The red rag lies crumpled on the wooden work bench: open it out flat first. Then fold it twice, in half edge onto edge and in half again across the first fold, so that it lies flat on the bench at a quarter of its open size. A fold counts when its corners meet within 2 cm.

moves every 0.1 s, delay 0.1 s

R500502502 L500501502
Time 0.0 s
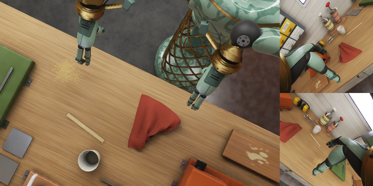C583 R471667302500600500457500410081t513490603i518589604m503590605e470655371 L540665274500600500543500590080t513510603i518411604m503411605e602616283

R499501503 L499501502
Re499487492 Le507502491
R499501503e499486493 Le506498490
Re499484494 Le506495489
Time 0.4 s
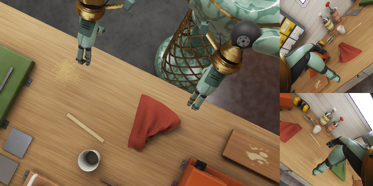C583 R471667302500600500457500410081t513490603i518589604m503590605e470655372 L540665274500600500543500590080t513510603i518411604m503411605e602615283

Re499482495 Le505493489
Re499481495 Le504491488
Re499480495 Le504490488
Re499479496 Le503489488
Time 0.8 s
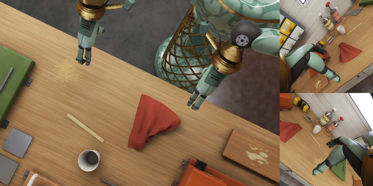C583 R471667302500600500457500410081t513490603i518589604m503590605e470652374 L540665274500600500543500590080t513510603i518411604m503411605e601609281

Re499478496 Le502488488
Re498477496 Le502488488
Re498477495 Le502489488
Re498477494 Le502490488
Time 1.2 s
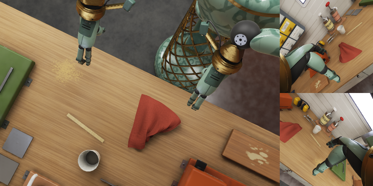C583 R471667302500600500457500410081t513490603i518589604m503590605e471648376 L540665274500600500543500590080t513510603i518411604m503411605e598602280

Re497477494 Le502492488
R498500503e497478493 Le503494489
Re496479492 Le505496490
Re496480492 L499499502e506498490
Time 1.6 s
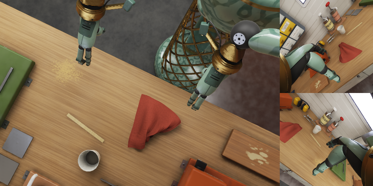C583 R471667301500600500457500410081t513490603i518589604m503590605e472645378 L540666274500600500544499590080t513510603i518411604m503411605e595597279

hold
hold
hold
hold
Rt500502501i500498501m500498500 L498505498499506502500t500498501i500502501m500502500
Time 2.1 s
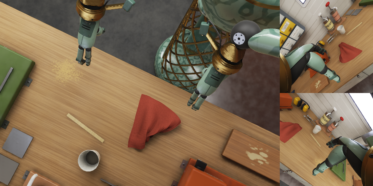C583 R471667301500600500457500410081t513490603i518589604m503590605e472644378 L541665274500600500544500590080t513510603i518411604m503411605e594596278

Rt500510501i500490501m500489500 L498511493498514504500t500490501i500510501m500511500
R499500503t500511501i500489501m500488500 L500516490498521505500t500489501i500511501m500512500
Rt500513500i500488500m500488500 L500519487497525507500t500487500i500512500m500512500
Rt500511500i500490500m500488500 L499521486497527508500t500489500i500510500m500512500
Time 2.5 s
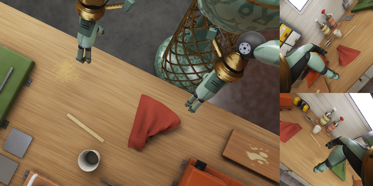C583 R471667302500600500457500410067t513499605i518579606m503579605e472644378 L540670269494600499564505577067t513501605i518421606m503421605e602602270

Rt500512500i500489500m500488500 L499522486497528507500t500488500i500511500m500512500
Rt500507500i500489500m500489500 L499523486496528507500t500493500i500511500m500511500
Rt500505500i500496500m500495500 L499523487496528508500t500495500i500504500m500505500
Rt500504500i500496500m500496500 L499522486497528508500t500496500i500504500m500504500
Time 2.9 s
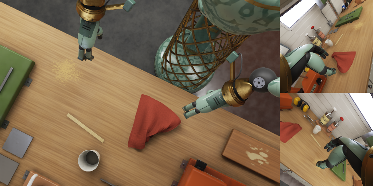C583 R471667301500600500457500410043t513511605i518566606m503566605e472645378 L540680262481598500589517543042t513489605i518434606m503434605e615616261

L499522485497528508500
Rt500501500i500497500 L499522485496528508500t500499500i500503500
Rt500508499i500493499m500497499 L499522485496528508500t500492499i500507499m500503499
Rt500502500i500498500m500499500 L499522487497528507500t500498500i500502500m500501500
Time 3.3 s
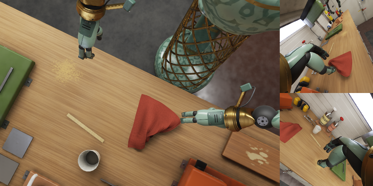C583 R471667301500600500457500410037t513514605i518563606m503564605e472645378 L540690254470595505595530502037t513486605i518437606m504437605e617624258

Ri500501500m500501500 L498523489497527507500i500499500m500499500e478523493
Rt500498500 L497527494498519505500t500502500e478531493
Rm500501500 L495531499499510503500m500499500e484534496
Ri500501500 L495530503i500499500e486530498
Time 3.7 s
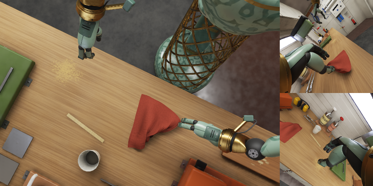C583 R471667301500600500457500410035t513516604i518563605m503564605e472645378 L539701249465593513588537469034t513484604i518437605m504436605e609635256

L495524505e489525500
L497514505
hold
hold
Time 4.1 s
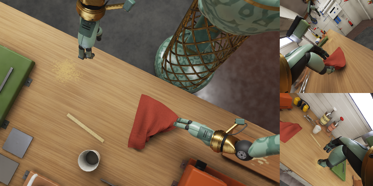C583 R471667301500600500457500410036t513515604i518563605m503564605e472645378 L538710249465593513587538468035t513485604i518437605m504436605e606641256

hold
R499500503
R503501501500497499500
R511503498501491497500
R521504494501485494500
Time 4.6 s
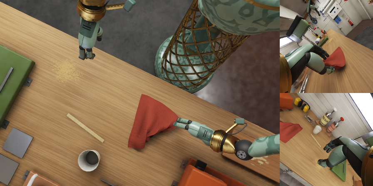C583 R473667301501600501460501408036t513515604i518563605m503564605e472644377 L538710249465593513587537468035t513485604i518437605m504436605e606641256

R530505491501481491500
R539505490501477489500
R547505490500474486500
R553502491498474482500
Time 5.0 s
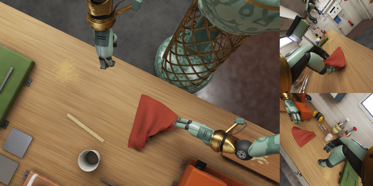C583 R488669295514599505491507401036t513515604i518563605m503564605e470637372 L538710249465593513587537468035t513485604i518437605m504436605e606641256

R555499491497475479500
R556496490496479477500
R553494487495484476500e498469453
R547494483494491476500e501470451
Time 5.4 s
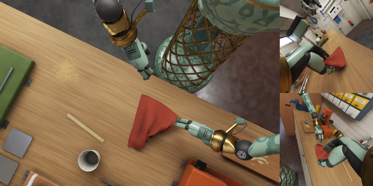C583 R514668290541591511527500404036t513515604i518563605m503564605e468628361 L538710249465593513587537468035t513485604i518437605m504436605e606641255

R538496478495499478500e505474447
R529503473496507483500e508478445
R518512469498513490500e512482444
R507523469501518497500e515487445
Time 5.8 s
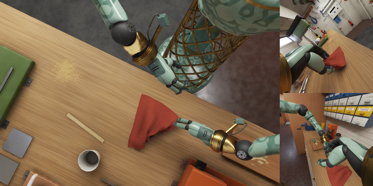C583 R531667278565576505524486404036t513515604i518563605m503564605e470620346 L538710249465593513587537468035t513485604i518437605m504436605e606641256

R497534472503521504500e518492446
R488543479505521511500e520494448
R480549488509520517500e522498451
R475550498511518521500e525498454
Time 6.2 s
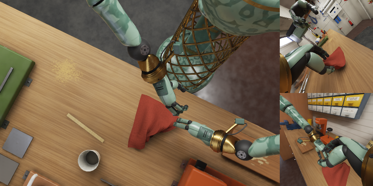C583 R530683266557582492496493400036t513515604i518563605m503564605e476619330 L538710249465593513587537468035t513485604i518437605m504436605e606641256

R472547507513515523500e528497457
R472541514513512523500e528499461
R474534518513509522500e526501466
R477527519513506519500e525501470
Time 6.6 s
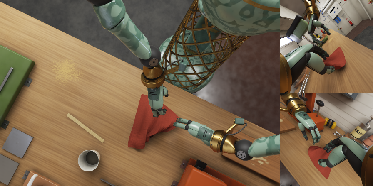C583 R518702268526597500475507404036t513515604i518563605m503564605e482620320 L538710249465593513587537468035t513485604i518437605m504436605e606641256

R481520518511504516500e523501474
R486513515508503511500
R491507511504501506500 L499500504
R495503507501500503500
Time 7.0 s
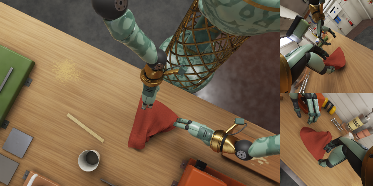C583 R510709274506599513467514407036t513515604i518563605m503564605e486620316 L538710249465593513587537468035t513485604i518437605m504436605e606641256

hold
R498502504
hold
R498503503 L500501503
R498511504 L499505504
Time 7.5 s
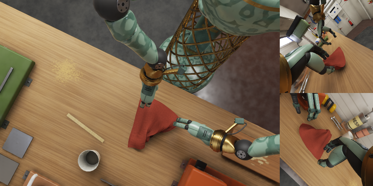C583 R510710274505599513467514407036t513515604i518563605m503564605e486620315 L538710249465593513587537468035t513485604i518437605m504436605e606641256

R499520504 L497510505
R498526504 L496513504
R498527504 L496514504
R498521504 L496513505
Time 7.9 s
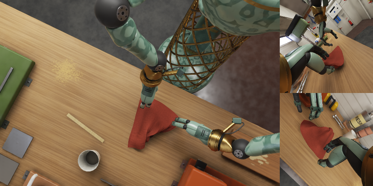C583 R510718274505599513467514407036t513515604i518563605m503564605e485629312 L537715250465593513587537468035t513485604i518437605m504436605e604645256

R498514504 L497513505
R499512504 L497512505
R499511504 L498510505
L499506505
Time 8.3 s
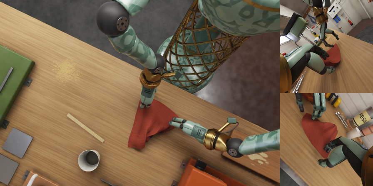C583 R510724274505599513467514407036t513515604i518563605m503564605e485634311 L535720250465593513587538468035t513485604i518437605m504436605e601650257

R498503504501501500500
Ri500501500
hold
Lt500496500i500505500m500504500
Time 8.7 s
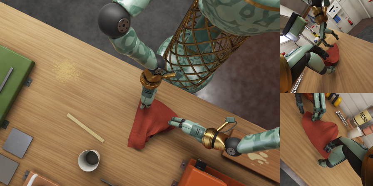C583 R510725274505599513466514407035t513515604i518563605m503563605e486634311 L535721251465593513587538468035t513485604i518437605m504436605e601651257

Lt500495500m500505500
Li500505500m500505500
Lt500496500i500506500m500505500
Ri500502500 Lt500497500i500505500m500505500
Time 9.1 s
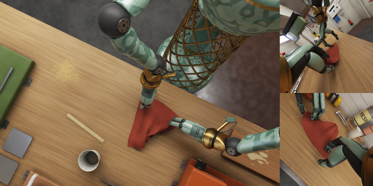C583 R510725274505599513466514407035t513515604i518563605m503563605e486634311 L535721251465593513587537468025t513480604i518443605m504442605e601651257

Lt500497500i500506500m500505500
Ri500502501m500501501 Lt500496500i500506500m500505500
Lt500496500i500506500m500505500
Ri500503501 Lt500496500i500506500m500505500
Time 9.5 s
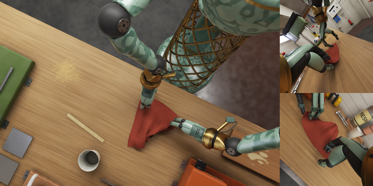C583 R510725274505599513466514407035t513515604i518563605m503563605e485634311 L535721251465593513587537468014t513476604i518450606m504448605e601651257

Lt500496500i500506500m500505500
Rm500501500 Lt500496500i500506500m500505500
Lt500496500i500505499m500505500
Lt500496500i500505499m500505500
